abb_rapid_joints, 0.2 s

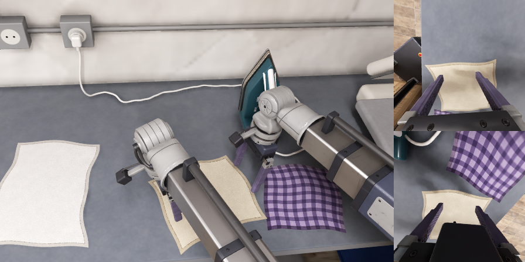R joints 16 48 62 8 -88 101, 556 -281 903, 7 13 -99, -89 46 0, 80. L joints -21 115 145 8 -91 -96, 651 -96 903, -7 -13 -99, 89 -46 0, 80. Torso joints 649. Camera 313 310 1706, 39 -57 -73, -79 -61 6
T_ROB_R: MoveAbsJ [16.0,48.0,61.5,8.2,-88.3,101.2], vmax, fine, tool0;
T_ROB_R: g_MoveTo 80.0;
T_ROB_L: MoveAbsJ [-20.8,115.4,144.8,8.5,-91.0,-96.4], vmax, fine, tool0;
T_ROB_L: g_MoveTo 80.0;
Set_torso [649.2];

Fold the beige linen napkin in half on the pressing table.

T_ROB_R: MoveAbsJ [16.2,47.4,60.9,8.6,-88.2,101.1], vmax, fine, tool0;
T_ROB_L: MoveAbsJ [-20.7,115.7,145.2,8.8,-91.0,-96.5], vmax, fine, tool0;
Set_torso [622.1];
